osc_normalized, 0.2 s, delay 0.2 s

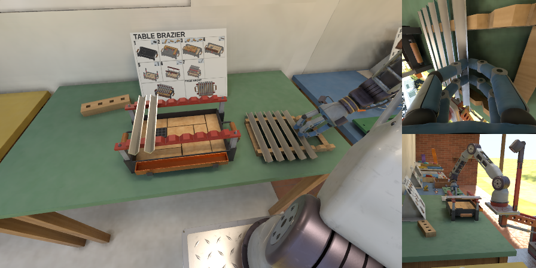R 676 -271 26, 3 67 -74, -4 -74 -67, 0, tips 18 -8 146, 18 5 145, -18 5 145, -18 -8 146. Base. Camera 308 180 503, 65 -9 -76, -14 -99 0

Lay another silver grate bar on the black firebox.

[-0.002, 0.001, 0.054, 0.000, 0.000, 0.000, 1.00, 0.000, 0.000, 0.000, 0.000, 0.000, 0.000, 0.000, 0.000, 0.000, 0.000, 0.000, 0.000, 0.000, 0.000, 0.000]
